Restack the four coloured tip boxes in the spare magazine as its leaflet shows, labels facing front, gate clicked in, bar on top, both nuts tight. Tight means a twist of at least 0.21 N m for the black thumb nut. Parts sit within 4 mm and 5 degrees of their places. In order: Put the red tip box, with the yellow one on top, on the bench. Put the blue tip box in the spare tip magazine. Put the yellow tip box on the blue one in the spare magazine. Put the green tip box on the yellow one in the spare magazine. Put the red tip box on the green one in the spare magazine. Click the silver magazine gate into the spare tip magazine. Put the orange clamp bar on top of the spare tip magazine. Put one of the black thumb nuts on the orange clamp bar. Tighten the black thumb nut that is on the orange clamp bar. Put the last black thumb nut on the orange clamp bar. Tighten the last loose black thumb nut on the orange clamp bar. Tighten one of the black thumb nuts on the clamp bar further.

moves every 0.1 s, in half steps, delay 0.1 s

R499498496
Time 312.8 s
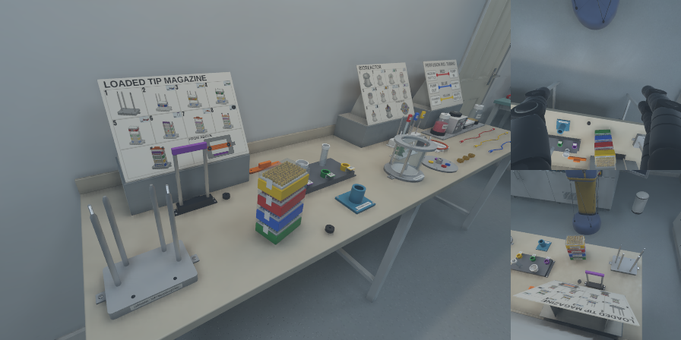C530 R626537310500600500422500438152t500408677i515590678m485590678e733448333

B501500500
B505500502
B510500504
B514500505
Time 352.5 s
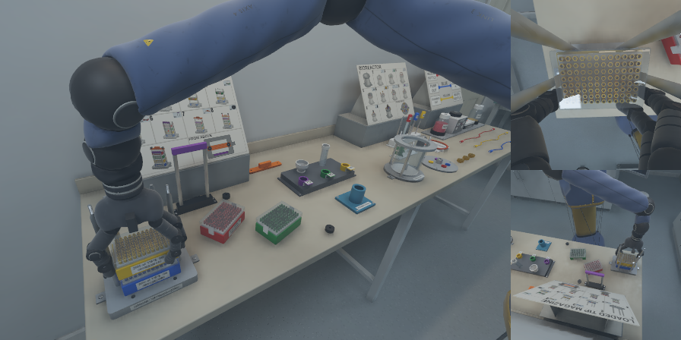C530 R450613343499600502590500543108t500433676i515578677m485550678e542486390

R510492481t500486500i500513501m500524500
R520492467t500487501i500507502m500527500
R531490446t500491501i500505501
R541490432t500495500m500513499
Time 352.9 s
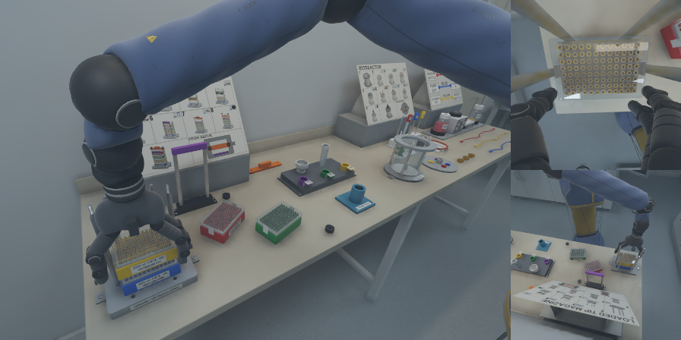C530 R453612339499600502590500543141t500419677i515589678m485575679e542486390

R536490439t500496499i500499500
R529490455t500498499i500495500
R522490477500502498500t500499500i500494500m500501500
R521486491500506498500
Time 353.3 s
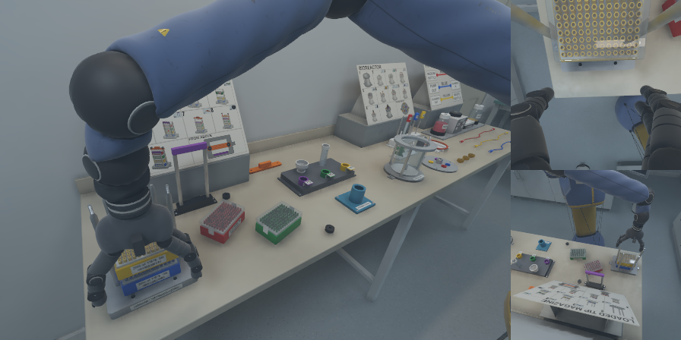C530 R460610328499600502590500543147t500415676i515585678m485583678e542483389

R522482497500518500500e508494510
R524480499500528500500e510496516
R529480500500534500500e511500520
R531480501500538500500e511502524
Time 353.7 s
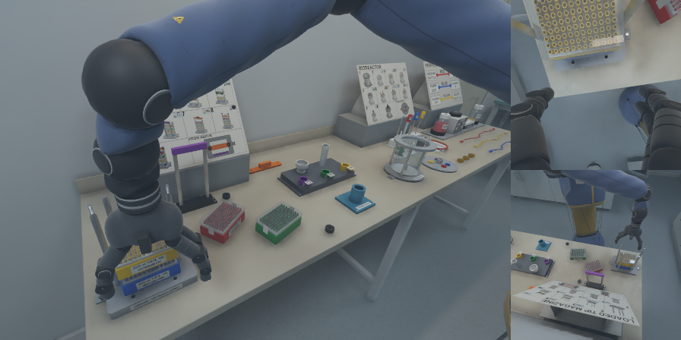C530 R464607328499600502596500529146t500415677i515583678m485583678e544482391

R535480503500540498500e514504528
R536478505500540498500e517502529
R538480506500538500500e519502531
R539478510500540500500e523482524
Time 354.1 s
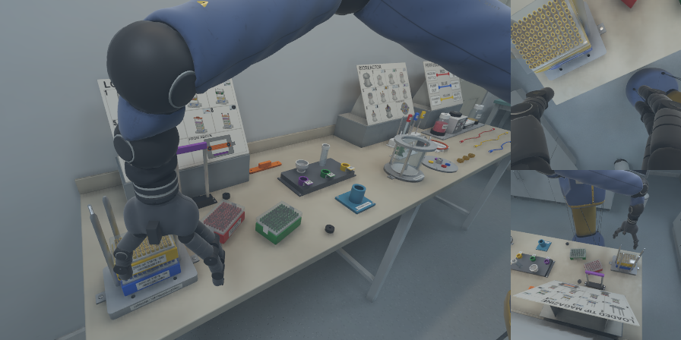C530 R472602330499600502600501498146t500415677i515583678m485583678e549481399

R540480516500540500500e529468518
R541480518500540498500e528478525
R544486525500540498500e528496537
R541486530500538498500
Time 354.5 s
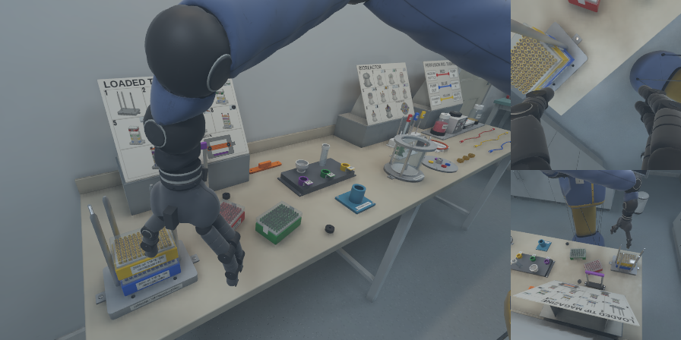C530 R481599334500600502595501469146t500415677i515583678m485583678e555477404

R543486538500538500500
R545486539500540500500e539500549
R547488545500540500500e545478537
R545490550500540498500e548472535
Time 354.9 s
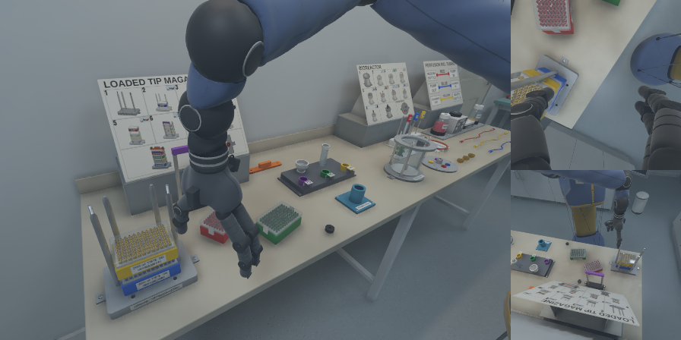C530 R489597342500600502584501446146t500415677i515583678m485583678e561476412

R544492554500540498500e550488544
R546494560500540500500e553506554
R545498564500538500500e553512558
R543500566500540500500e553514558
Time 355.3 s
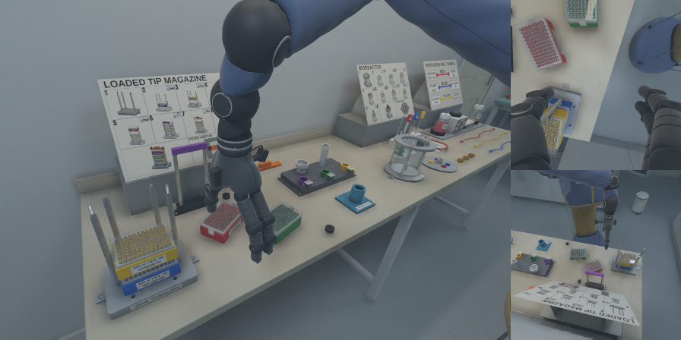C530 R498596354500600501565501424146t500415677i515583678m485583678e572473421

R543502568500540498500e555516556
R543504568500540498500e557518553
R541506569500540500500
R537508568500540500500
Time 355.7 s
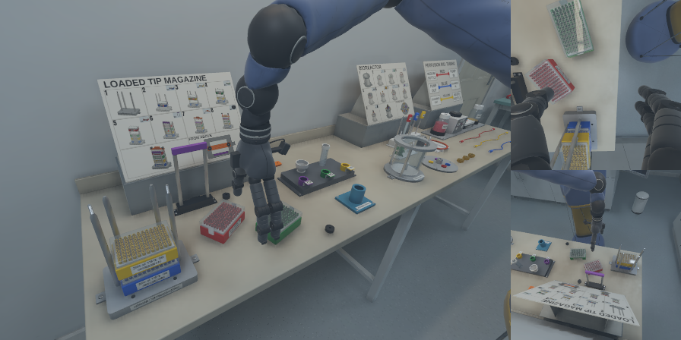C530 R507597369501600500540500409146t500415677i515583678m485583678e585475433

R534512564502540500500
R532514563502540500500e547522539
R529516559500540500500e544522533
R526518554500538500500
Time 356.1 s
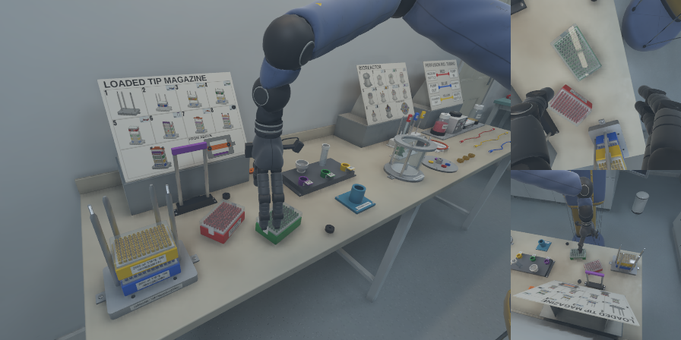C530 R514600383500600500512500401146t500415677i515583678m485583678e596480442

R521520549500538500500
R518520545500538500500
R517522539500538500500
R513524534502538500500
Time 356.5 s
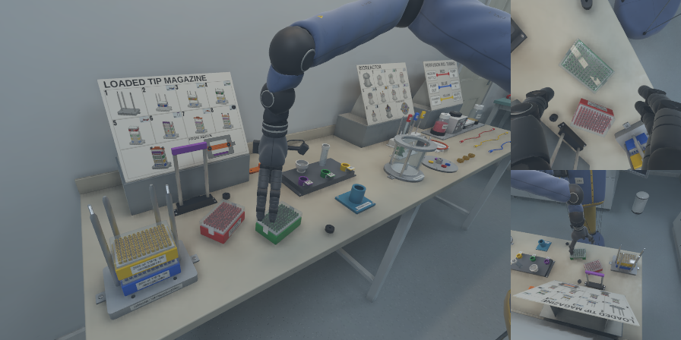C530 R518605393500600499484500401146t500415677i515583678m485583678e604485449

R510524528502538500500e514524515
R509524523500538500500e513522514
R508524519500540500500e511526514
R507522515500540502500e511526514
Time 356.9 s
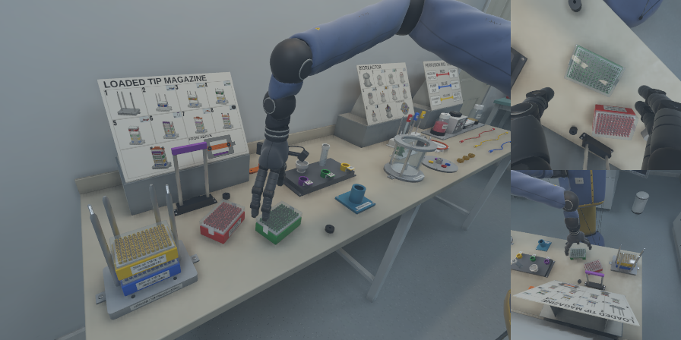C530 R521610399501600499458500409146t500415677i515583678m485583678e608490452

R504520511500540502500
R504516507500538500500
R503514503500534500500
R500510502500530500500
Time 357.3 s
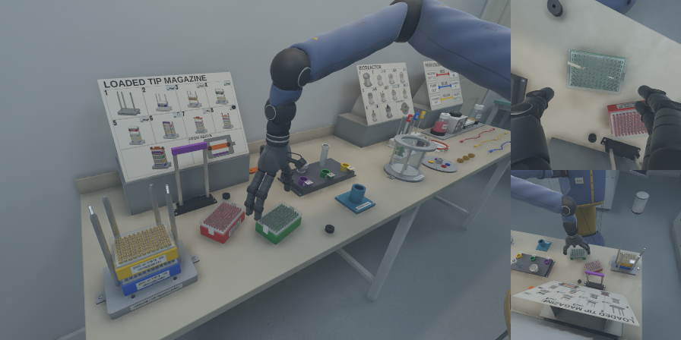C530 R521615402500600499434500425146t500415677i515583678m485583678e609494455

R502510500500520500500
R502510498
R502506498502502502500
hold
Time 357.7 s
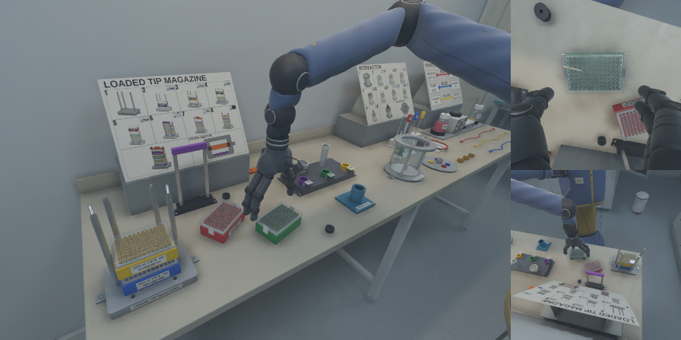C530 R521618402500600500425500434146t500415677i515583678m485583678e609497456

R502496498500500500500
hold
hold
R502512498500502500500
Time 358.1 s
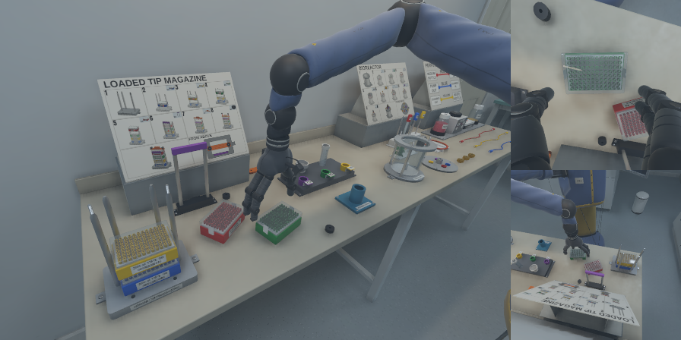C530 R522617402500600499425500434146t500415677i515583678m485583678e609497456

R502526500t500503500i500498500m500498500e494514501
R502546500502502500500t500503501i500497501m500497501
R500554500502502502500t500502500i500497500m500497500
R502548498t500501501i500498501m500498501
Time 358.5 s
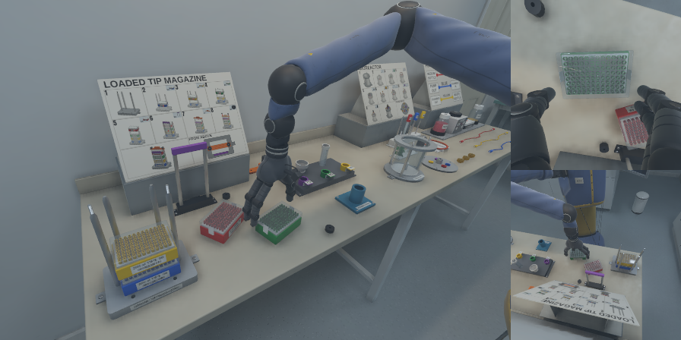C530 R522625403501600500424500435142t500417677i515581678m485581678e608499456

R502534498t500507501i500495501m500494501
R501514496t500501500i500499500m500499500
Rt500504501i500496501m500496501
R500496498t500498499i500501499m500501499
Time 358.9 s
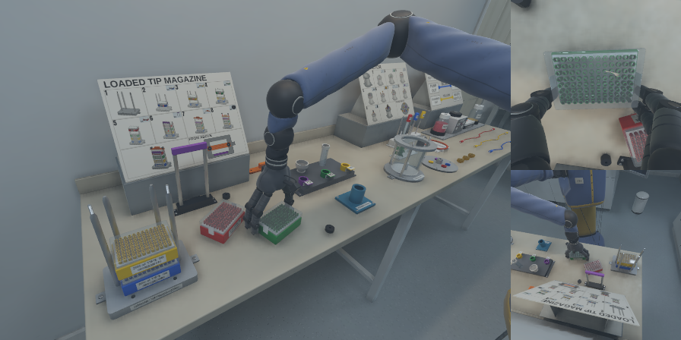C530 R522631403500600500424500435134t500421678i515578679m485578679e606505456

Rt500504500i500498500m500497500
Rt500504499i500496499m500496499
Rt500510499i500490499m500490499
Rt500505499i500500499m500501499
Rt500507501i500496501m500495501
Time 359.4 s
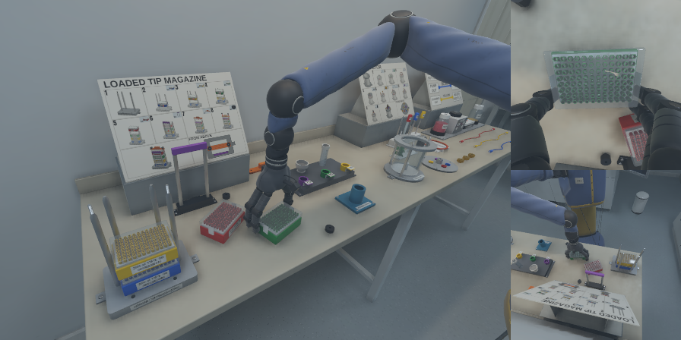C530 R522631403500600500424500435120t500428677i515571678m485570678e607505457

Rt500513502i500489502m500490502
Rt500519501i500483502m500483502
Rt500518501
Rt500519500i500480501m500490500
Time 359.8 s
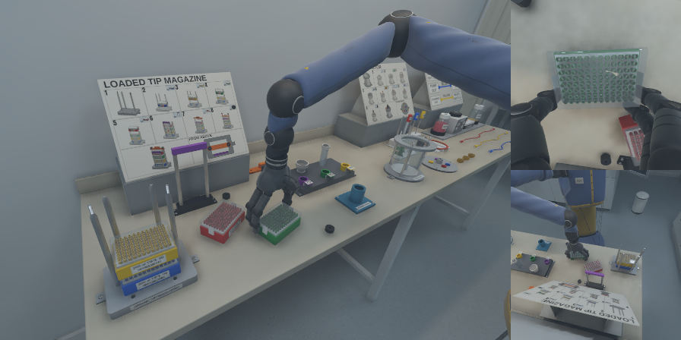C530 R522631403500600500424500435110t500433678i515573678m485559680e607505457

Rt500517500i500478501m500495499
Rt500513500i500481501m500499499
Ri500478501
Rt500517499i500474501m500498499
Rm500496500
R501484496t500523499i500469501m500492499
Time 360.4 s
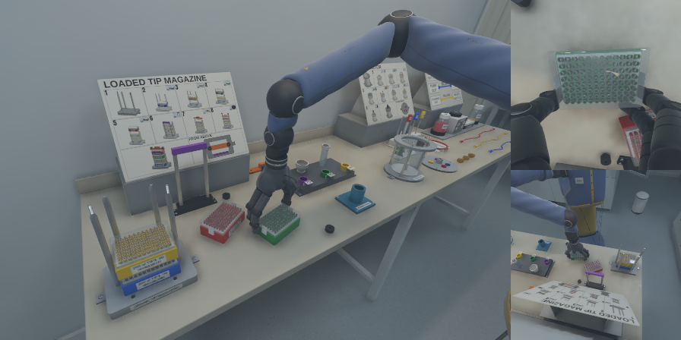C530 R522631403500600500424500435106t500435677i515574678m485553679e606505456

R501472494t500522499
R498470492500496500500i500468500e503484497
R500478490500488500500e499484494
R497478488500478500500
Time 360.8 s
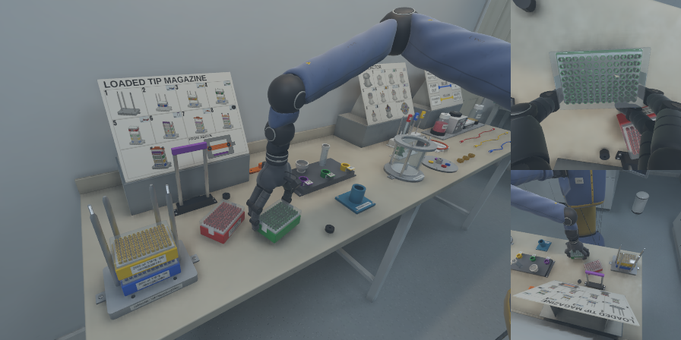C530 R522627402500600500425500434101t500437677i515575677m485545678e607501456

R497474484500470500500
R497472478500464498500
R496468472500460498500
R493464469500460500500
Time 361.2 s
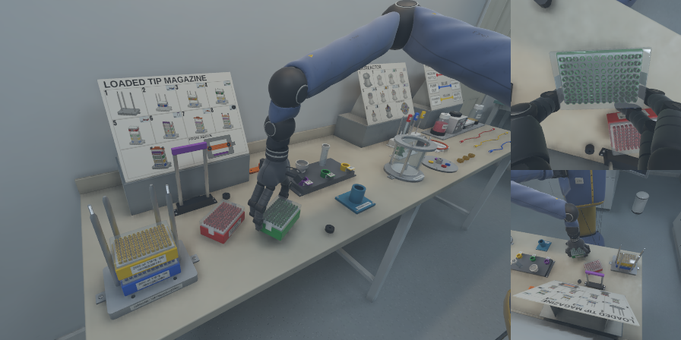C530 R521622399500600500442500418101t500437677i515576677m485545678e605497454

R490462465500462500500e487474486
R490464461500462500500e479470480
R487464458500460500500
R484462454500460500500
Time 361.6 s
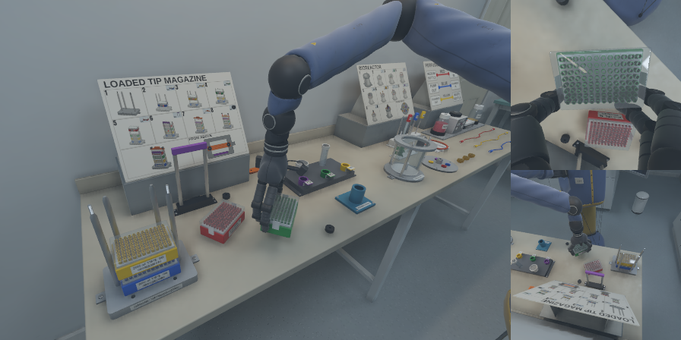C530 R519616393500600500464500407101t500437677i515576677m485545678e603493451

R483462450500460500500
R480460447500460500500
R480462443500460500500
R477464442500462500500e462472465
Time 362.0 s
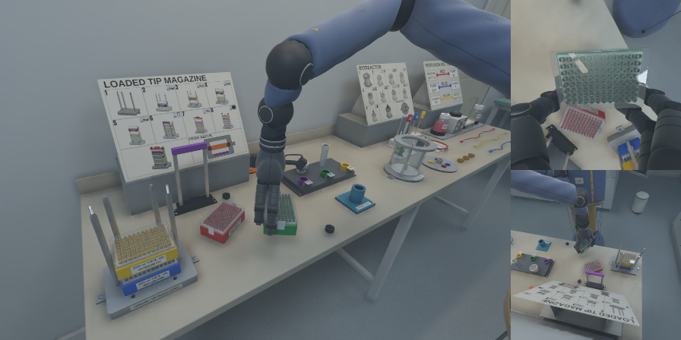C530 R516609383499600500493500400101t500437677i515576677m485545678e597487446

R475466440500462498500e461470463
R470464439500460498500
R470466437500460500500
R468470437500462500500
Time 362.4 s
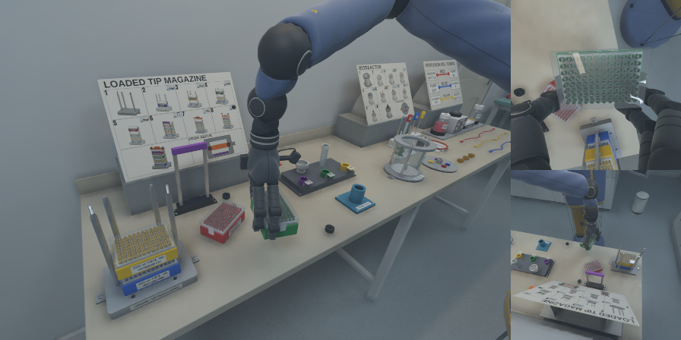C530 R510602371500600500521500402101t500437677i515576677m485545678e588480438

R466472438500462500500
R464474436498460500500e458478456
R462476439498460502500
R460476439500460500500
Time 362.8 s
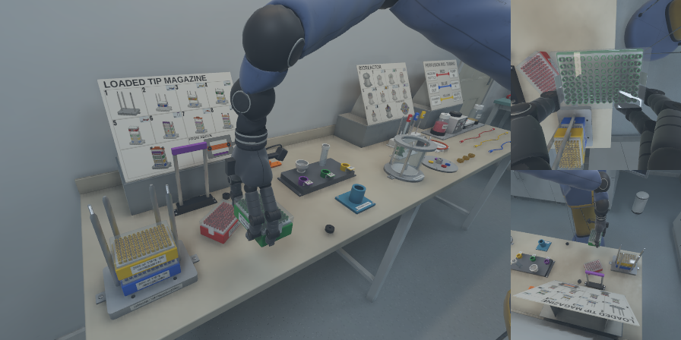C530 R502596357500600499551499414101t500437677i515576677m485545678e577474426

R459480441500462500500t500520499i500466501
R455484444500462500500
R456486448500462502500e461488451
R456488450500460502500e462486449
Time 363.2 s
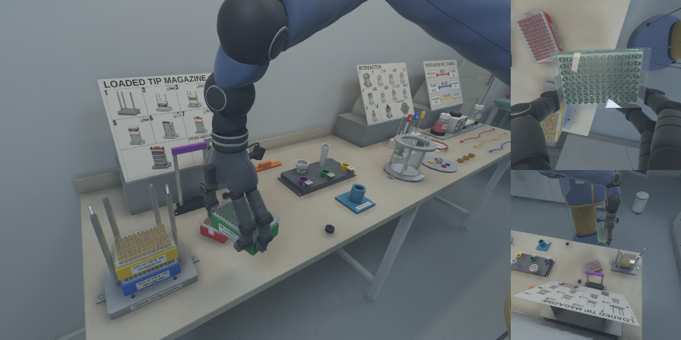C530 R494593347500600499571499429101t500437677i515575677m485545678e570472418

R455490454500460502500e463492451
R454494457500460500500e463496453
R453496461500460500500e465496452
R454498465500460502500e468496454
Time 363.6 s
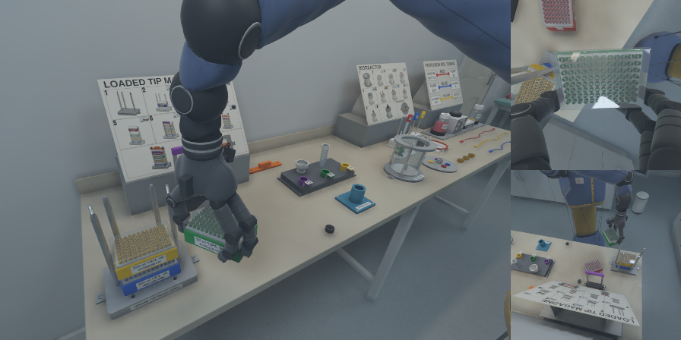C530 R485592338500600499588499453101t500437676i515575677m485545678e562469407

R454500469500462502500
R456502475500462502500
R457502479500462502500
R457504483500460502500
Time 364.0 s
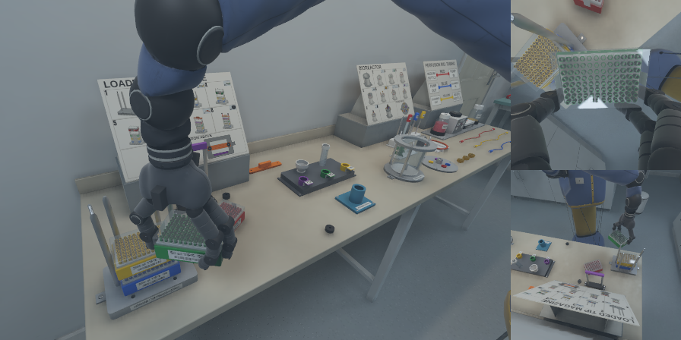C530 R474592332500600499599500483101t500437676i515575677m485545678e555468395

R458506487500460502500
R461508490500462500500
R463508492500462500500
R467510497500460502500e482498465
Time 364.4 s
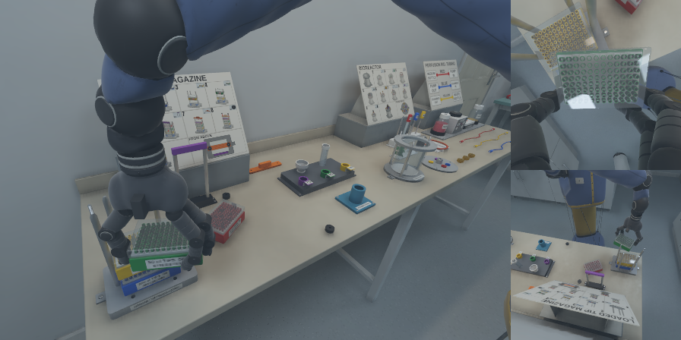C530 R465594329501600499599499512101t500437676i515575677m485545678e550468388

R471508498500462502500
R478506501500466502500
R482506502500472502500
R484504503500484502500
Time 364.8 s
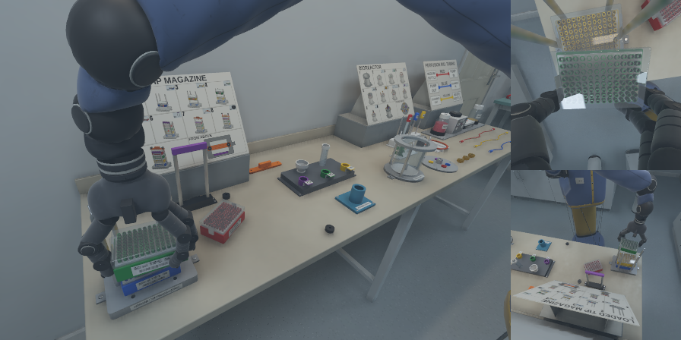C530 R459596330501600499593500538101t500437676i515575677m485545678e548467383

R486504503500492502500
R492502502
hold
hold
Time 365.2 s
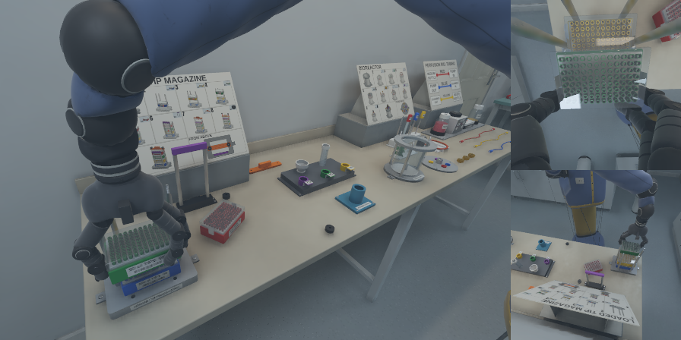C530 R457598331500600499590500543101t500437676i515575677m485545678e547468382

R502498498
R502498500
R501502506504500499500i500465501
R498504517506500501500
R488504529
